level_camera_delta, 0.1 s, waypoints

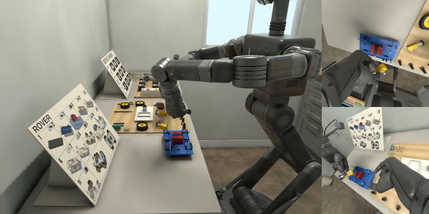R 53 393 1090, 32 53 -78, -95 21 -25, 21, tips 15 21 125, 15 70 126, 6 44 74, -10 40 66, -21 39 59. L 90 397 930, 59 56 59, 20 -80 56, 7, tips 15 -31 124, 15 -60 126, 7 -45 63, -10 -42 56, -22 -42 51. Base. Camera 551, 0 38 93, 100 0 0

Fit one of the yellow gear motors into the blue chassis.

R488519532524471514497t500502500i500500500m500500501r500500500l500500500 L504517504483527521493t501491497i502510497m500501500r500501500l501501500 B500500500
